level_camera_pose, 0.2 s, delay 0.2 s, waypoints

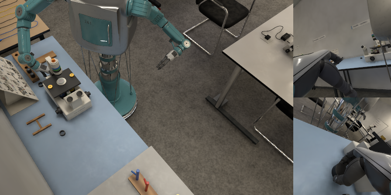R -583 1448 1085, 0 100 0, 100 0 -6, 38, tips 16 19 124, 21 72 125, 3 74 125. L 166 1320 1127, -68 67 -28, 22 55 80, 96, tips 15 12 123, 21 -106 124, 4 -106 125. Base. Camera 1471, 5 84 54, 100 -6 0
R354862521500600500600500494038t500500500i500500500m500500500 L541830532432567472522555580096t500500500i500500500m500500500 B500500500

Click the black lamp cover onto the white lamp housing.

R354858521500600500600500493024t503531490i499479493m501487496 L541830532432568472522555580096
